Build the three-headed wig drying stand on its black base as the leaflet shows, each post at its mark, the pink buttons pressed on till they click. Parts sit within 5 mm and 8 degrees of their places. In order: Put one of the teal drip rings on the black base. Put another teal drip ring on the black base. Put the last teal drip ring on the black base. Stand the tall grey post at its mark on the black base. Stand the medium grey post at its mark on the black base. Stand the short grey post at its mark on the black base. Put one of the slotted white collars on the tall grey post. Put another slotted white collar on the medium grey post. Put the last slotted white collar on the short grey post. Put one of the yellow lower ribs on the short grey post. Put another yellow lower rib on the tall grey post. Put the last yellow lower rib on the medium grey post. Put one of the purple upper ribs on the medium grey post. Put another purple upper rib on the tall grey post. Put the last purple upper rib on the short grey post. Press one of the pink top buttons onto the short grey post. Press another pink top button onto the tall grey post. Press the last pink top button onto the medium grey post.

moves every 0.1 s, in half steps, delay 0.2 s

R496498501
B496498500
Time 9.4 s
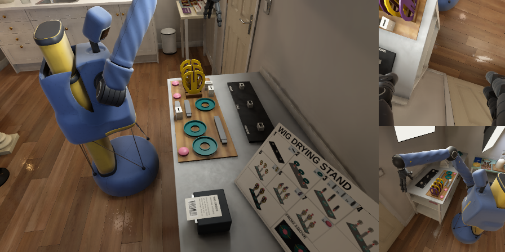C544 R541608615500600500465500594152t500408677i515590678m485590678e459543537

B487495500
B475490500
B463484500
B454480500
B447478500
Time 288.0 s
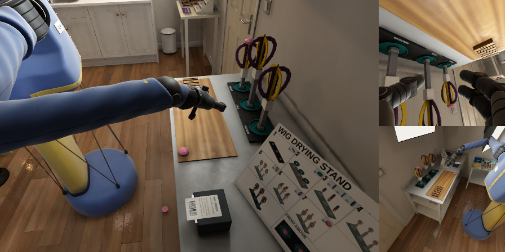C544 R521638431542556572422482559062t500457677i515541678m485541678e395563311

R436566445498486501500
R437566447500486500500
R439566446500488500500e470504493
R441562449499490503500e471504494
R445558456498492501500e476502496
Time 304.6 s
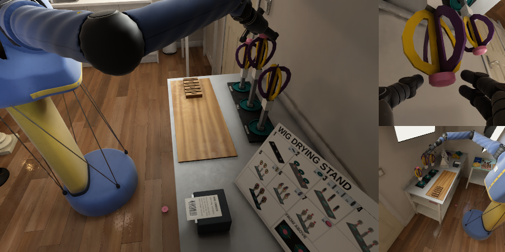C544 R584587486560553560440481578066t500455677i515543678m485543678e459542353

Rt500508500i500491500m500492500
Rt500512500i500488500m500488500
Rt500512500i500488500m500488500
Rt500512500i500487500m500488500
Rt500503499i500497499m500497499
Rt500510497i500492497m500493498
Rt500518493i500485495m500489496
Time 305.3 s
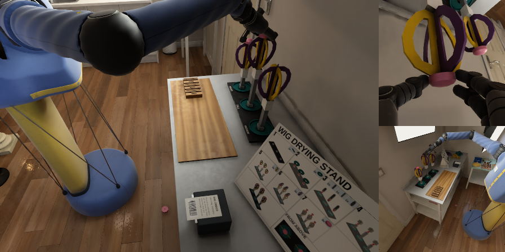C544 R584587486560553560440481578041t500468677i515531679m485530678e459542353

Rt500523491i500481494m500485495
Rt500521493i500480494
Rt500521493i500475493m500492498
Rm500494499
Ri500474492
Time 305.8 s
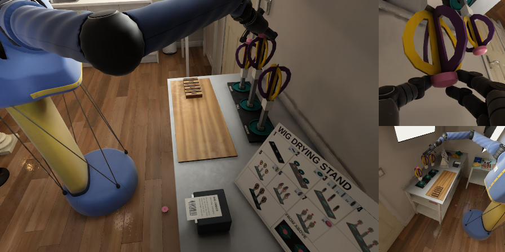C544 R584587486560553560440481578030t500473675i515532678m485518674e459542353

hold
R496498500501500502500
R497500499502500503500t500515495i500478494m500498499
R501502497501500506500t500513496i500479494m500499500
R500504496501500506500
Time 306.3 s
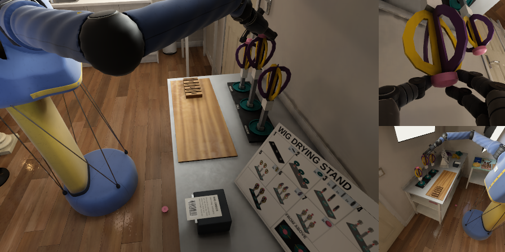C544 R584588486560553560440480578029t500473675i515533678m485517675e459542353

Rt500514496i500478494
R497504499501500502500t500517494i500476493m500496498
R496502500t500519493i500475492m500494498
R496498500t500520493i500474492
R497494502t500521493i500472492m500492498
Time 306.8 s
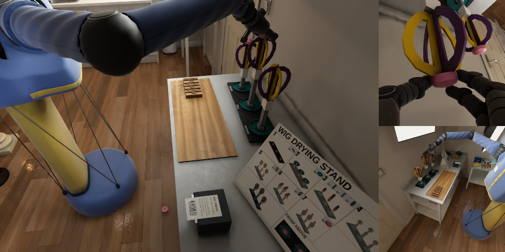C544 R585588485559554561441477577030t500473676i515533678m485518675e459542353

R497490502
R495488503t500516495i500477494m500497499
Rt500514495i500478494m500499499
hold
hold
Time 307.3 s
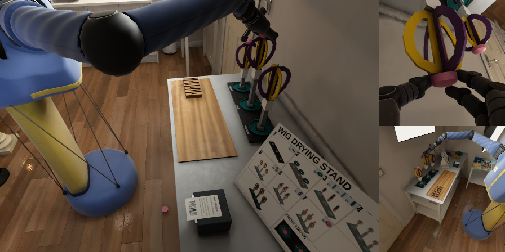C544 R585587485558554561441477577029t500473676i515532679m485517675e459542353

R498498501
R498500501
R499502503
R499500503499500498500
hold
hold
